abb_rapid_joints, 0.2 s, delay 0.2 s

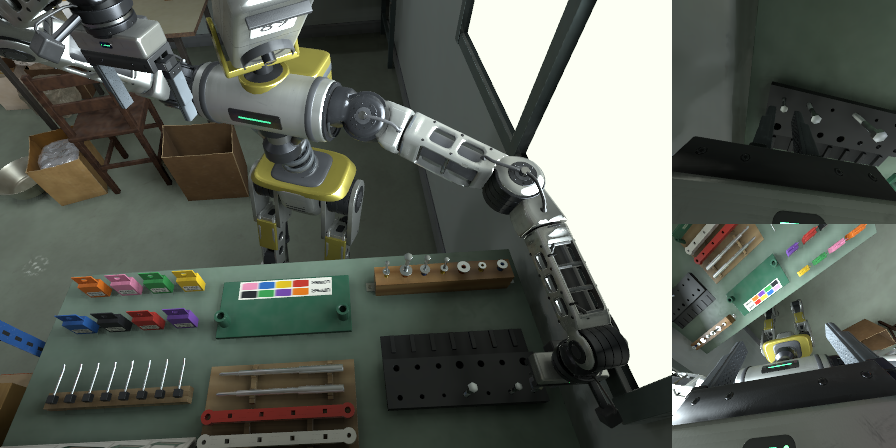R joints 137 20 -77 88 -41 115 -94, 274 -52 544, 0 0 -100, 0 -100 0, 110. L joints 43 78 -53 52 89 -78 -8, 345 666 86, 0 0 -100, 37 -93 0, 23. Torso joints 449. Base. Camera 634 390 881, -54 -24 -81, -33 94 -6
T_ROB_R: MoveAbsJ [137.4,19.7,-76.6,87.8,-41.4,115.0,-94.5], vmax, fine, tool0;
T_ROB_R: g_MoveTo 110.0;
T_ROB_L: MoveAbsJ [42.9,78.4,-52.5,51.9,88.8,-77.7,-7.7], vmax, fine, tool0;
T_ROB_L: g_MoveTo 23.2;
Set_torso [449.4];
Set_base [0.0,0.0,0.0];

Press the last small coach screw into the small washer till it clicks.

T_ROB_L: MoveAbsJ [42.6,76.1,-52.6,48.7,88.3,-76.4,-9.1], vmax, fine, tool0;
